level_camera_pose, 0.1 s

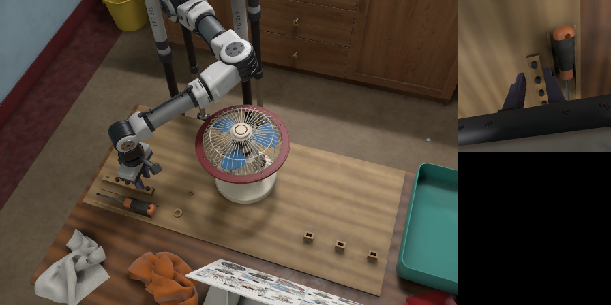R -355 1218 739, 0 100 0, -36 0 -93, 29. Base. Camera 1297, -7 83 56, 100 8 0
R411805435500600500464500407029 B500500500

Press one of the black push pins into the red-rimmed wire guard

hold
